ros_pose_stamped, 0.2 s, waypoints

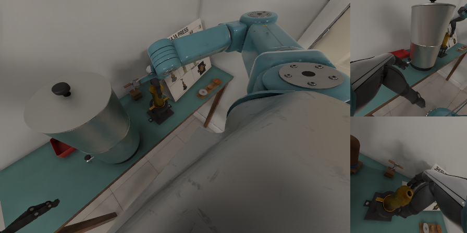R 439 -289 189, 0 -1 -100, 89 -45 0, 73, tips 15 3 125, 21 91 126, 4 91 125. L 313 205 152, -22 -63 -74, -94 33 0, 96, tips 15 12 123, 21 -106 124, 4 -106 125. Base. Camera 129 -52 569, 35 -40 -85, -76 -65 0
right_pose: {position: {x: 0.4386, y: -0.2892, z: 0.1887}, orientation: {x: 0.852, y: 0.524, z: -0.002, w: 0.004}}
right_gripper: {position: 0.0729}
right_thumb: {thumb_x: 0.0154, thumb_y: 0.0028, thumb_z: 0.1246}
right_index: {index_x: 0.0211, index_y: 0.0906, index_z: 0.1256}
right_middle: {middle_x: 0.0037, middle_y: 0.0908, middle_z: 0.1252}
left_pose: {position: {x: 0.3133, y: 0.2049, z: 0.1515}, orientation: {x: 0.540, y: -0.762, z: 0.206, w: 0.292}}
left_gripper: {position: 0.0960}
left_thumb: {thumb_x: 0.0151, thumb_y: 0.0120, thumb_z: 0.1231}
left_index: {index_x: 0.0212, index_y: -0.1056, index_z: 0.1242}
left_middle: {middle_x: 0.0041, middle_y: -0.1062, middle_z: 0.1253}
base: {forward: 0.0000, left: 0.0000, turn_left: 0.000}

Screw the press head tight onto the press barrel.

right_pose: {position: {x: 0.4379, y: -0.2898, z: 0.1887}, orientation: {x: 0.709, y: 0.705, z: -0.001, w: 0.004}}
right_gripper: {position: 0.0725}
right_thumb: {thumb_x: 0.0154, thumb_y: 0.0032, thumb_z: 0.1246}
right_index: {index_x: 0.0211, index_y: 0.0903, index_z: 0.1256}
right_middle: {middle_x: 0.0037, middle_y: 0.0919, middle_z: 0.1252}
left_pose: {position: {x: 0.3130, y: 0.2046, z: 0.1517}, orientation: {x: 0.540, y: -0.762, z: 0.205, w: 0.292}}
base: {forward: -0.0001, left: -0.0002, turn_left: 0.000}
